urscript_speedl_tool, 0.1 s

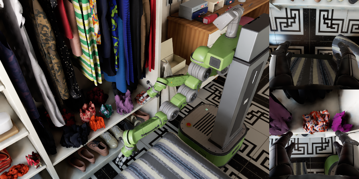R 51 1180 1320, -35 85 40, 75 0 66, 119, tips 18 -68 147, 18 67 147, -18 67 147, -18 -67 147. L -100 1246 831, -13 98 14, 75 0 67, 126, tips 18 74 147, 18 -74 147, -18 -74 147, -18 74 147. Camera 1262, -3 64 77, 100 5 0

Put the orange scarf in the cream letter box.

speedl(in_tool([0.109, -0.001, 0.115, -0.01, 0.07, 0.01]), a=5) # right
rq_move(15) # right
set_thumb([0.000, 0.000, 0.000]) # right
set_index([0.000, 0.000, 0.000]) # right
set_middle([0.000, 0.000, 0.000]) # right
set_ring([0.000, 0.000, 0.000]) # right
speedl(in_tool([0.000, 0.000, 0.000, 0.00, 0.00, 0.00]), a=5) # left
rq_move(0) # left
set_thumb([0.000, 0.000, 0.000]) # left
set_index([0.000, 0.000, 0.000]) # left
set_middle([0.000, 0.000, 0.000]) # left
set_ring([0.000, 0.000, 0.000]) # left
